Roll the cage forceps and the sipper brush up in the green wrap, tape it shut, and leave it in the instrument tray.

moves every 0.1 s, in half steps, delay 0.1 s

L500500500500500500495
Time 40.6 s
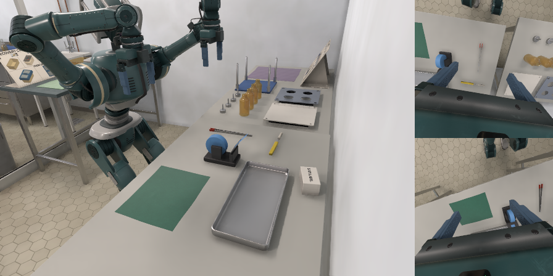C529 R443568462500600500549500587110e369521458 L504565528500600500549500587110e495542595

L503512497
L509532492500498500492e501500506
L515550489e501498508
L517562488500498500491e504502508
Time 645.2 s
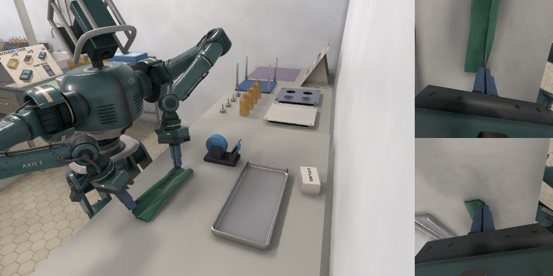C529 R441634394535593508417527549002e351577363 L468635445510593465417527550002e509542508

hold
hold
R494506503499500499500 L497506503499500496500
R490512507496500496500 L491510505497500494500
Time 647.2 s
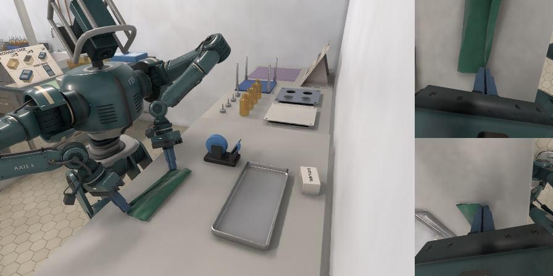C529 R436639397544590503420537547007e344580366 L464639447518590460420537548005e508546499

L497500500
R497500500500500497500 L496500501499500499500
R493500504 L494500503
R487500506500500500500 L490500507
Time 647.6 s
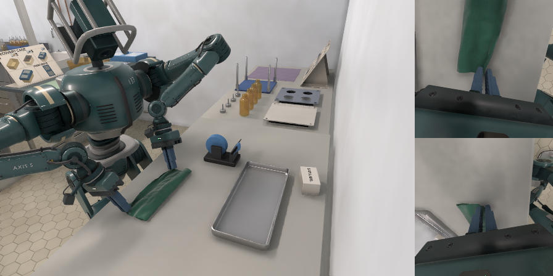C529 R435639398545589503421538547008e342580366 L463639448519589459421538547008e507546498

R485498508500500503500 L485500508501500501500
R488500508501500504505 L487498506503500503505e493492495
R490494507504500504500 L490494507504500504500
R490490507505500509503 L493490504505500509504
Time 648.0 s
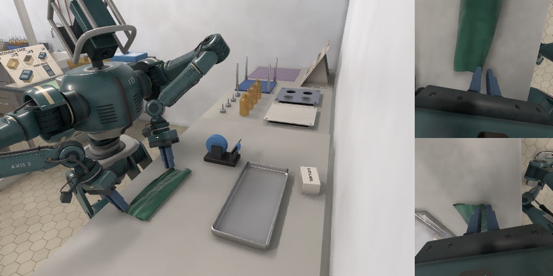C529 R432638399543590504420536548013e341580367 L461638449517590461420536548013e506545497

R491486505505500509500 L494488503507500510500
R497486503507500510503 L497488503507500510500
R505488493508500512500 L507490499507500510500
R515490484508500515503 L519490497506500513505
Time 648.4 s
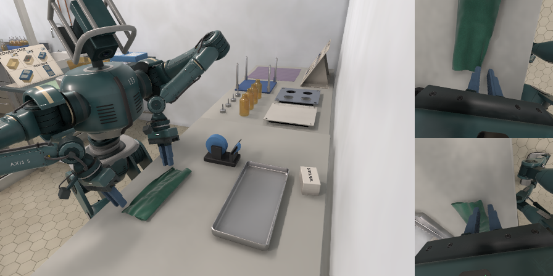C529 R432635399536593508417528549019e343579366 L460636449511593465418528549016e507543502

R522490480508500515500 L526490496508500515500
R524490478508500515500 L526490496509500516503
R521490478508500515500e537484490 L527490491508500515500
R522492480509500513504 L529490493509500513500e510502532
